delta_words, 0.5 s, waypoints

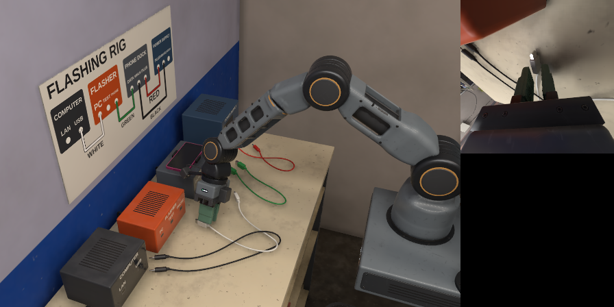R -57 840 918, -18 92 -34, 42 38 82, 17. Base. Camera 871, 0 57 82, 100 0 0

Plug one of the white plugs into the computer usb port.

R right 1 down 3 away 3 tipnear 5 tipleft 2 B500500500
